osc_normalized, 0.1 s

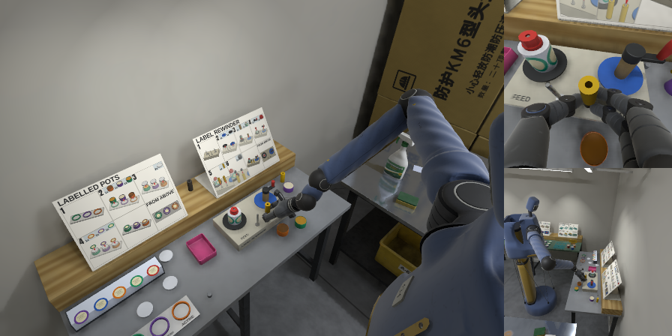R 643 -489 92, 64 -15 -76, -25 -97 -2, 13, tips 0 -19 176, 15 19 178, -15 14 177. Base. Camera 279 354 1155, 35 -67 -66, -88 -47 0

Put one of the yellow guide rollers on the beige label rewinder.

[0.006, -0.001, -0.019, 0.000, 0.000, 0.000, 1.00, 0.000, 0.000, 0.000, 0.000, 0.000, 0.000, 0.000, 0.000, 0.000, 0.000, 0.000, 0.000]
